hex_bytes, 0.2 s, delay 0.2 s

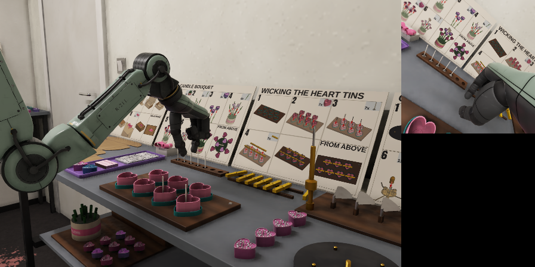R -34 222 946, 4 100 4, 72 -5 70, 9, tips 20 36 148, 21 76 150, 8 52 89, -13 49 79. Base. Camera 329, 0 19 98, 100 0 0

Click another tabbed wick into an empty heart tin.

8D498881C800800800ED8800800800800800800800800800800800800800800800
